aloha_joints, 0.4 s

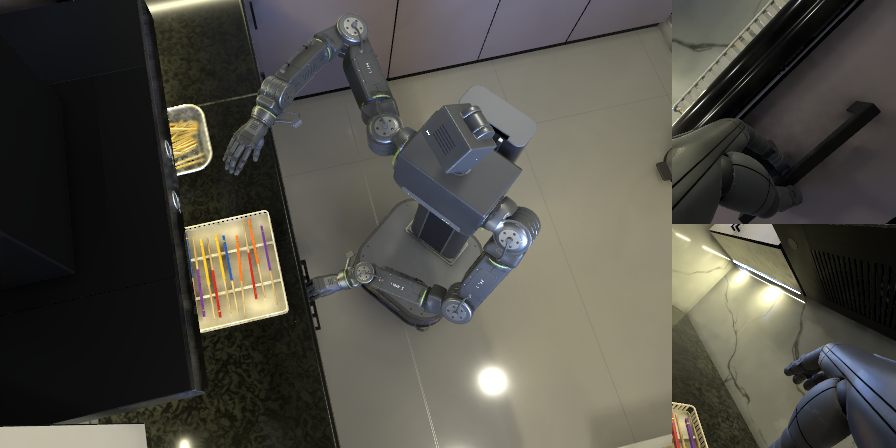R joints 84 127 -67 131 114 -25 -9, 379 -429 520, 63 11 -77, 76 13 64, 81, tips 13 -10 103, 18 89 104, 3 90 105, -11 90 102, -24 88 86. L joints 32 7 -82 82 -36 -40 80, 460 -168 78, 44 -32 -84, -68 49 -55, 4, tips 12 -33 105, 18 -49 105, 3 -49 106, -11 -50 103, -23 -52 92. Torso joints 704. Base. Camera 696 162 1847, -24 -22 -94, -64 76 -1
[0.559, 0.121, -1.439, 1.427, -0.637, -0.691, 1.388, 0.05, 0.012, -0.033, 0.105, 0.018, -0.049, 0.105, 0.003, -0.049, 0.106, -0.011, -0.050, 0.103, -0.023, -0.052, 0.092, 1.461, 2.216, -1.163, 2.278, 1.987, -0.428, -0.158, 1.00, 0.013, -0.010, 0.103, 0.018, 0.089, 0.104, 0.003, 0.090, 0.105, -0.011, 0.090, 0.102, -0.024, 0.088, 0.086, 0.704, 0.000, 0.000, 0.000]

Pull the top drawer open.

[0.495, 0.213, -1.450, 1.582, -0.674, -0.750, 1.370, 0.00, 0.015, -0.056, 0.094, 0.017, -0.031, 0.098, 0.004, -0.036, 0.101, -0.010, -0.042, 0.100, -0.023, -0.049, 0.091, 1.465, 2.226, -1.159, 2.288, 1.990, -0.431, -0.156, 1.00, 0.013, -0.010, 0.103, 0.018, 0.089, 0.104, 0.003, 0.089, 0.105, -0.011, 0.090, 0.102, -0.024, 0.088, 0.086, 0.704, 0.000, 0.000, 0.000]
